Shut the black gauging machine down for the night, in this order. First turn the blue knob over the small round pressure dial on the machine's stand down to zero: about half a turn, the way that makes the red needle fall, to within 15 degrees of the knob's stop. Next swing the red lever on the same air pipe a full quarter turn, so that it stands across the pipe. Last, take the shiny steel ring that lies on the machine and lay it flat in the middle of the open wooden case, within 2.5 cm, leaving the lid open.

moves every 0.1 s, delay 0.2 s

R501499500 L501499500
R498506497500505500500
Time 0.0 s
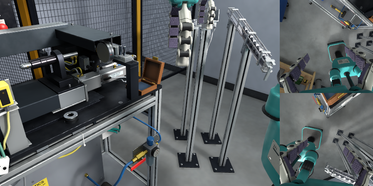C528 R566546484500600500499500600116e666506455 L520540366500600500499500600116e616518367

R492517494501512501495
R486531489502521502500
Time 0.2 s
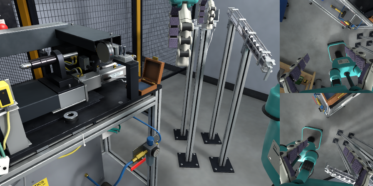C528 R566547484500600500499500600116e666506455 L520540366500600500499500600116e616518367

R481543485502528503485
R478550483502533504500
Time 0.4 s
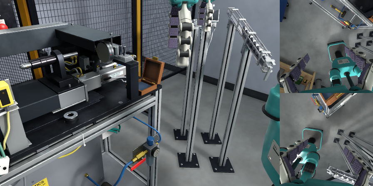C528 R564550483500600501507499600114e666506455 L520540366500600500499500600116e616518367

R475554482502536505490
R474554482501536505500
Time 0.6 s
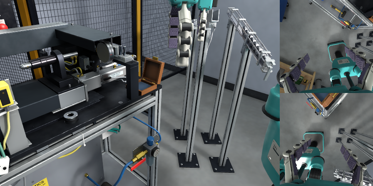C528 R562556481499600502520498598102e666506455 L520540366500600500499500600116e616518367

R475554481501536505490
R475554481500536505500
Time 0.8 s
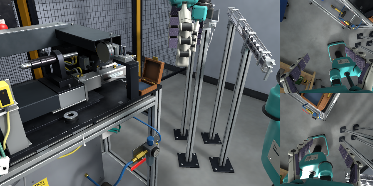C528 R558565478497600504540498592092e665506456 L520540366500600500499500600116e616518367

R476554480500536506490
R476554480500536506500
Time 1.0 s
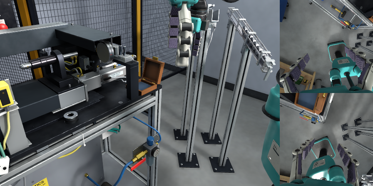C528 R552578474495600506563499578082e663506457 L520540366500600500499500600116e616518367

R476554480500536507491
R475554481499536507500
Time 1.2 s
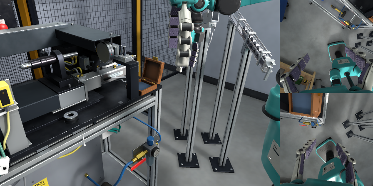C528 R548587470493599508578501562072e658506457 L520540366500600500499500600116e616518367

R475555482499536507493
R475555482498536507500
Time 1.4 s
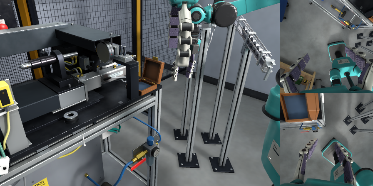C528 R543597467491599510590504544063e653506457 L520540366500600500499500600116e616518367

R474555483498536508500
R474554482498536508500
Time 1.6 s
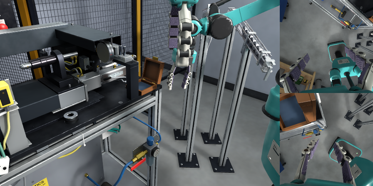C528 R540604464490599511595507529055e647507457 L520540366500600500499500600116e616518367

R474554483498536508500
R475553483497535508500
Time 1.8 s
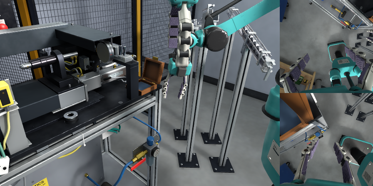C528 R534617461487598513599512502056e638509456 L520540366500600500499500600116e616518367

R475553482497535509500
R478548483497532509500
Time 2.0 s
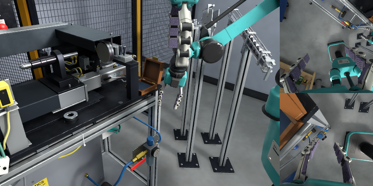C528 R530627458486598515597517481056e630511455 L520540366500600500499500600116e616518367

R481540485497527508500 L502498500
R486530489498520506500
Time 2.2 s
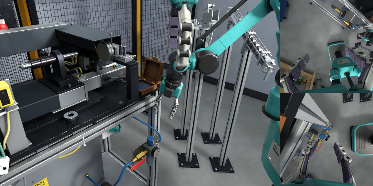C528 R525636455484597517590521461056e621515453 L520540366500600500499500600116e616518367

R490520493498514504500
R495512496499509502500
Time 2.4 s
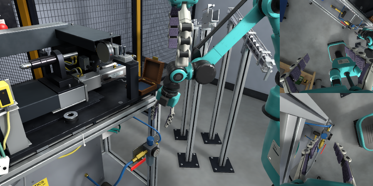C528 R523642452483597518583524450056e614519451 L520540366500600500499500600116e616518367

R498505498
hold
